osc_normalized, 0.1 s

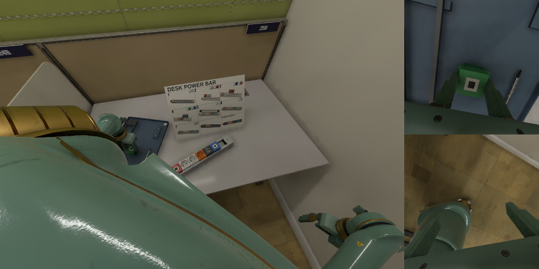R 358 -311 801, 0 0 -100, 0 -100 0, 110. L 150 548 793, -1 0 -100, 47 -88 0, 43. Base. Head 37 56. Camera 103 43 1424, 45 34 -83, 61 -80 0

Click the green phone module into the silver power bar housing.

[0.000, 0.000, 0.000, 0.000, 0.000, 0.000, -1.00, 0.000, 0.001, 0.002, 0.000, 0.000, 0.000, 0.40, 0.000, 0.000, 0.000, 0.000, 0.000]
